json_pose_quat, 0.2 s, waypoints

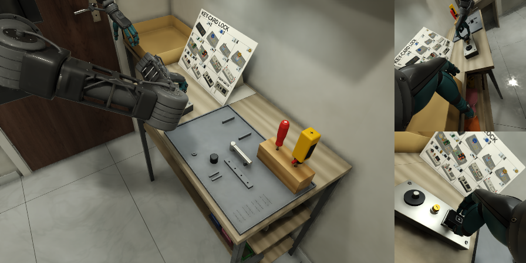R 506 -27 67, 5 -3 -100, 99 14 4, 36, tips 14 20 124, 23 70 125, 6 73 126, -10 43 56. L 453 394 149, 0 0 -100, -42 91 0, 96, tips 15 12 123, 21 -106 124, 4 -106 125, -13 -107 122. Base. Camera 93 -871 783, 37 60 -71, 85 -53 -1
{"right": {"position": [0.506, -0.027, 0.067], "rotation": [0.030, 0.655, 0.755, 0.003], "gripper": 0.036, "thumb": [0.014, 0.020, 0.124], "index": [0.023, 0.070, 0.125], "middle": [0.006, 0.073, 0.126], "ring": [-0.010, 0.043, 0.056]}, "left": {"position": [0.453, 0.394, 0.149], "rotation": [0.001, 0.218, -0.976, 0.002], "gripper": 0.096, "thumb": [0.015, 0.012, 0.123], "index": [0.021, -0.106, 0.124], "middle": [0.004, -0.106, 0.125], "ring": [-0.013, -0.107, 0.122]}, "base": [0.000, 0.000, 0.000]}

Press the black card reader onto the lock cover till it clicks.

{"right": {"position": [0.506, -0.027, 0.074], "thumb": [0.014, 0.021, 0.124], "index": [0.023, 0.071, 0.125]}}
